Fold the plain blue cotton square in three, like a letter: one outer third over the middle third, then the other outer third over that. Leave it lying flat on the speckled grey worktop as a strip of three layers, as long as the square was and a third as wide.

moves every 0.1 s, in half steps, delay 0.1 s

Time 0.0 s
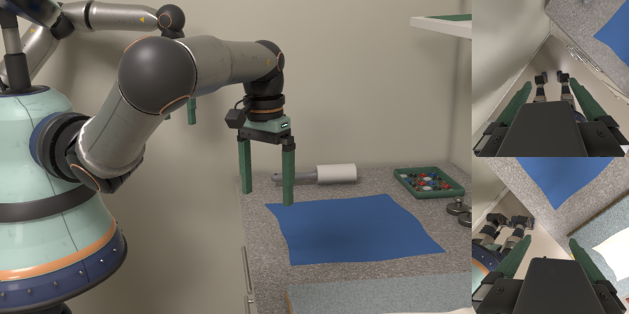C518 R509593466500600501575500433080e475527402 L461580559500600500574500433080e391519576

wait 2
R501502498500504500500
R504504495502512501500e501512492
R508506491504520502500e503524484
R509510489506526502500e502530479
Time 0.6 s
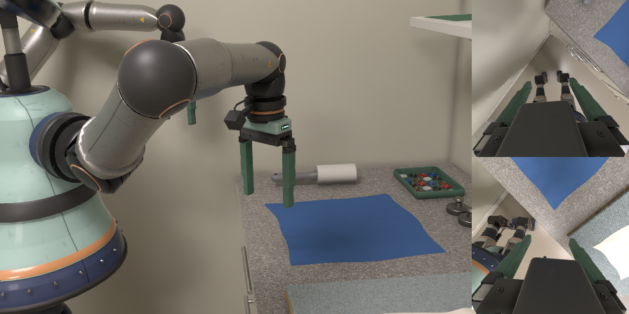C518 R510594465500600502570501429080e475528401 L461581559500600500574500433080e391519576

R510514487507532503500e503536477
R512516488507536505500e505542478
R513520490506542507500e510548481
R512526492506546507500e514556482
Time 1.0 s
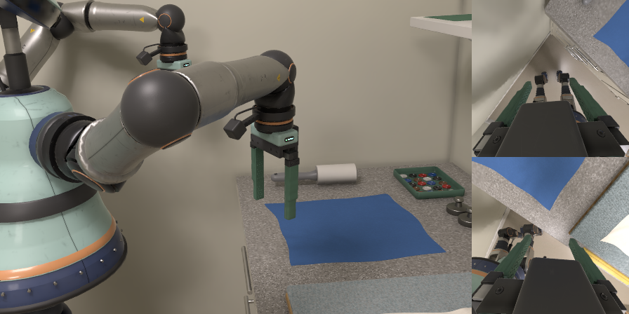C518 R512597462498600507550507414080e476535397 L461581559500600500574500433080e391519576

R510530496505546509500e517558486
R510532502504548510500e522562490
R511534509502548512500e529560499
R511534515500546511500e531560504
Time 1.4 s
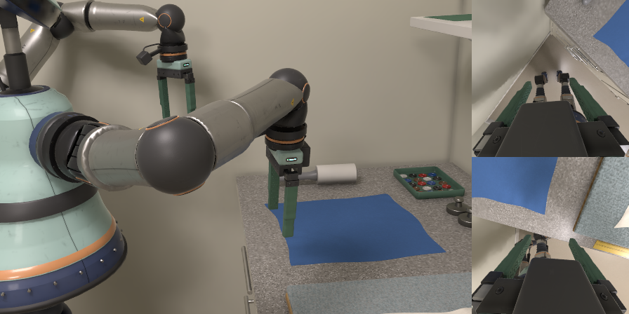C518 R514603462494599512520513403080e479548394 L461580559500600500574500433080e391519576

R511532520498544510500e533558510
R512528523496544509500e536550518
R513524525493542506500e536540522
R512520527492538503500e536532524
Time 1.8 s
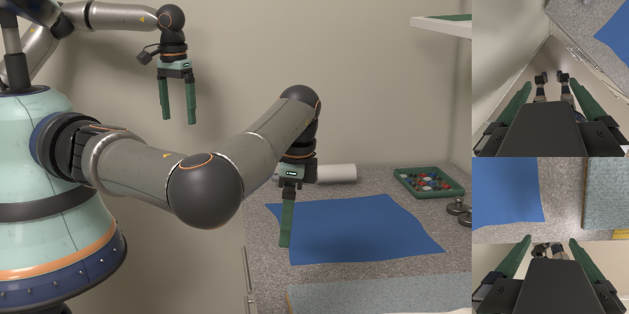C518 R517611466490599513481511402080e487560396 L461580559500600500574500433080e391519576

R512516527490536502500e535524526
R513510525489534500500e534514527
R514508523489532495500e530510526
R516504520490528493500e527506524
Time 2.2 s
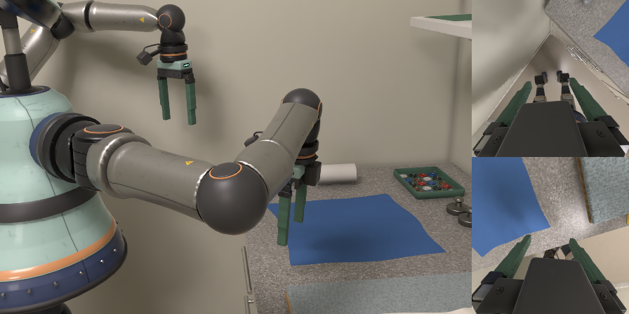C518 R520614472493599507456503410080e494566402 L461581559500600500574500433080e391519576

R515500515492524494500e522502525
R514498513493520495500
R511498511493516495500
R508498508495512496500
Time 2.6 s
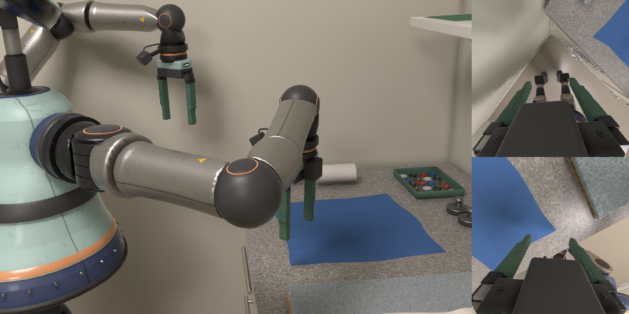C518 R523614476498600502441500419080e499567407 L461580559500600500574500433080e391519576

R505498504497508497500
R502498501
hold
hold
R498526504500500500468
